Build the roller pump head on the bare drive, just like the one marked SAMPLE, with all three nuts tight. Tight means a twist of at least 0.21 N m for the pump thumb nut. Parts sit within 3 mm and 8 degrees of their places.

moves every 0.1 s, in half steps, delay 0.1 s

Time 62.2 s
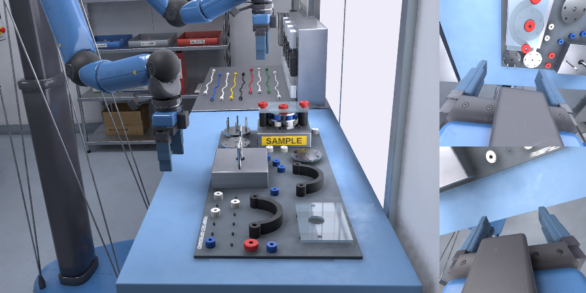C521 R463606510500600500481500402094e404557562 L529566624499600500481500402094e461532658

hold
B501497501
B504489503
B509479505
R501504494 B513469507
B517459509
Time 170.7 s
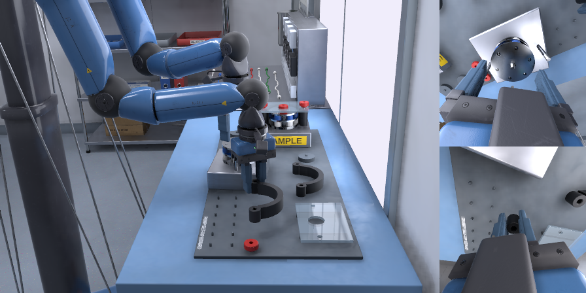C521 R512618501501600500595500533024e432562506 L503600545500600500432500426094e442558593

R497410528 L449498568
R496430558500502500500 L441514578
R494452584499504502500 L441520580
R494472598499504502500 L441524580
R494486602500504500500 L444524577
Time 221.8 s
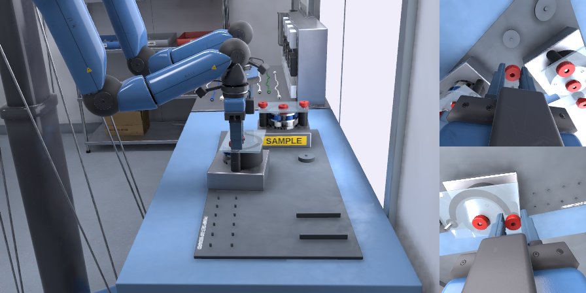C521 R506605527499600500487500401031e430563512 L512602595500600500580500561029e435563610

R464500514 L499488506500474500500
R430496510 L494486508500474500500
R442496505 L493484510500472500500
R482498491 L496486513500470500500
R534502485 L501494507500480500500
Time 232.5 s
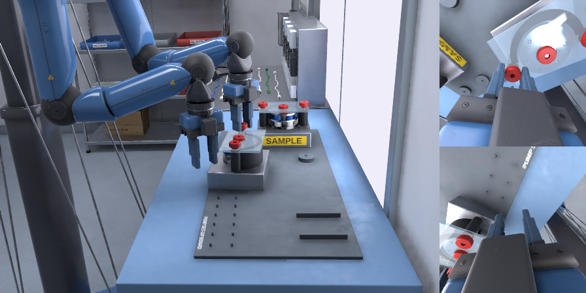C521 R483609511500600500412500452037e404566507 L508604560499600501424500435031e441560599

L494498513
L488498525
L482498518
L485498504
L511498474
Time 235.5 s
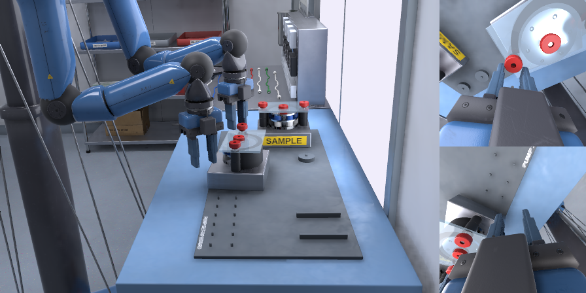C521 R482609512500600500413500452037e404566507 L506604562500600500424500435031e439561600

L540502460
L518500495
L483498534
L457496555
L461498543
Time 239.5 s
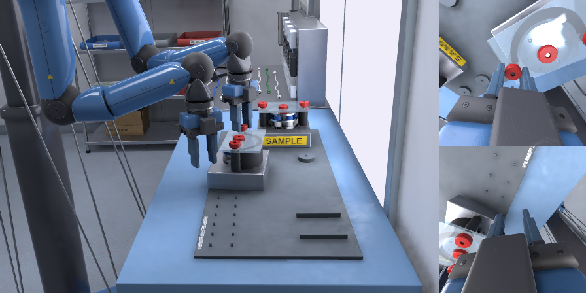C521 R482609511500600500412500452037e404566507 L508605561500600500424500435031e440560599

L502500496500500500491
hold
hold
hold
L498498504500506500500
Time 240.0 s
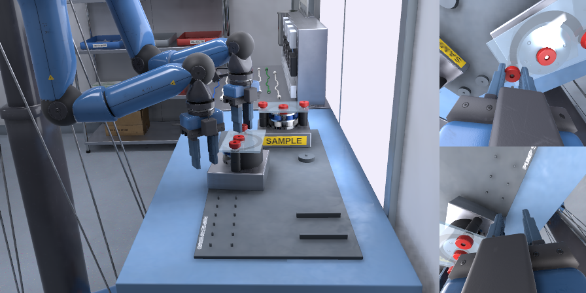C521 R483609511500600500412500452037e404566507 L508605560500600500424500435029e441560599

L498500504500538500500
L498500504500572500491
L498500504500586500500
L500500504500590500500
L500500504500590500500
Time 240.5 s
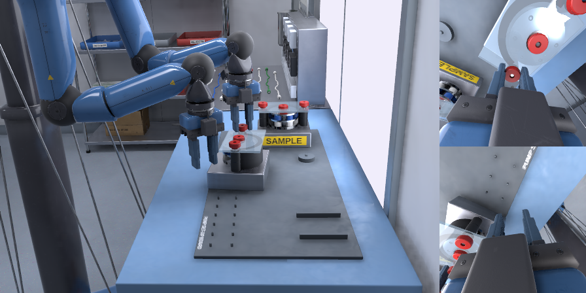C521 R482609511500600500412500452037e404566507 L508605560500600500401500489029e440560599

L501500503501590498500
L502500501501592498500
L501500498500590500500
L501500498500572500500
L500498500500552500500
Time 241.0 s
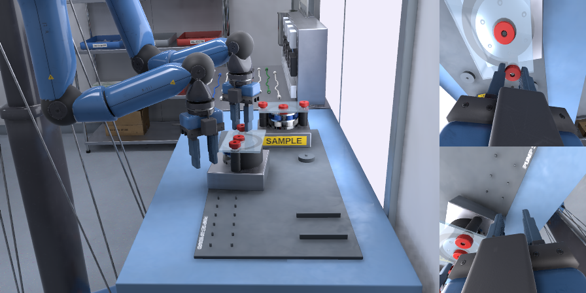C521 R483609511500600500412500452037e404566507 L509605560500600500421500562029e440560599

L502498501501538498500
L502498501500526500500
L501498498500518500500
L501500498500512500500
hold
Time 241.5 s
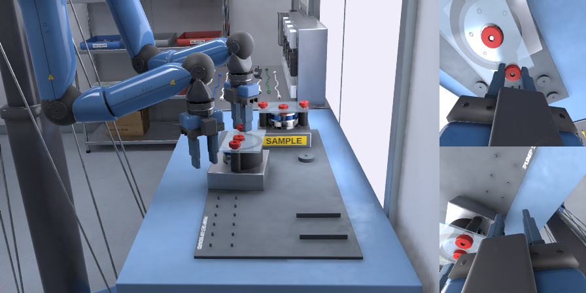C521 R483609511500600500412500452037e404566507 L509605560500600501437500577029e441560599

R500500500
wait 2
L501500498500502500514
L501500498500502500508
hold
L500500500
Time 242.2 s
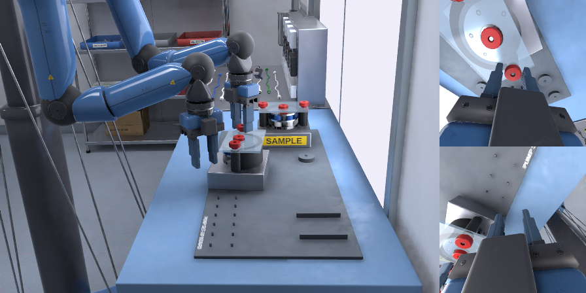C521 R483609511500600500412500452037e404566507 L509605560500600501438500578043e441560599

L499488502
L496470503500498500500
L488464514498480499523
L476474535500452500500
L467492553500430500500
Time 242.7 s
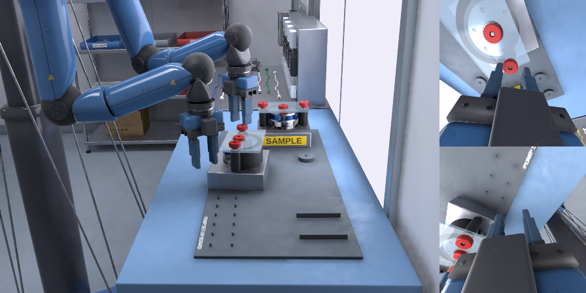C521 R483609511500600500412500452037e404566507 L506599564500600500425500566037e439561601

L464504560500422500500
L462508559500420500500
L463508557500420500500
L463510557500422500500
L464510556502422501500
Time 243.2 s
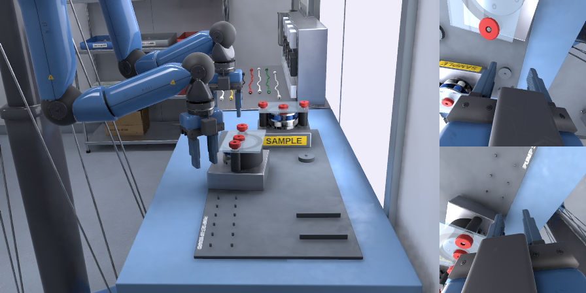C521 R483609511500600500412500452037e404566507 L496601580501600500400501497060e425565610

L468512547502434501500
L480516532500456500500
L488514519500478500500
L496508507500492500500
L500502500
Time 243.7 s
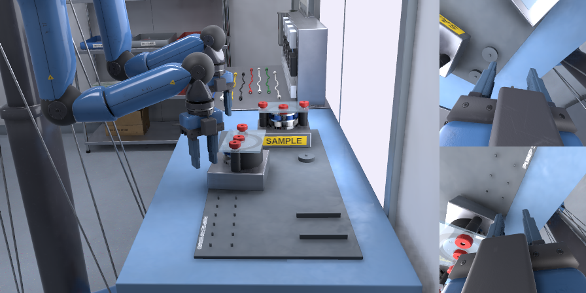C521 R482609511500600500412500452037e404566507 L491604588501600500408501461060e418566613

hold
hold
hold
hold
hold
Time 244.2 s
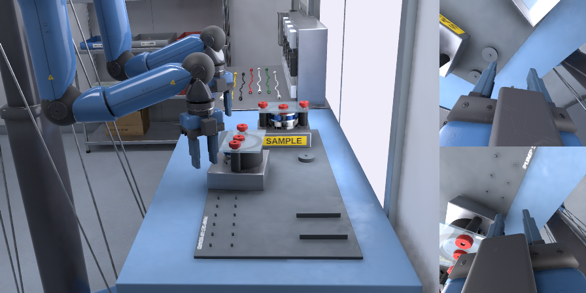C521 R483609511500600500412500452037e404566507 L491604588501600500408501461060e418566613

hold
hold
hold
hold
hold
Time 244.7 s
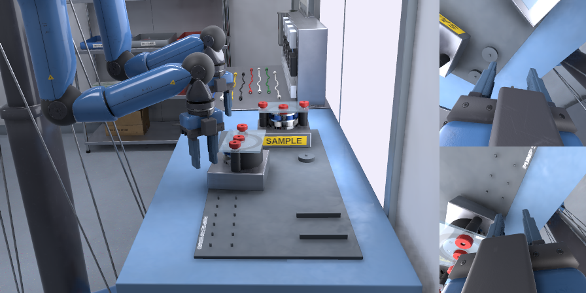C521 R483609511500600500412500452037e404566507 L491604588501600500408501461060e418566613

done
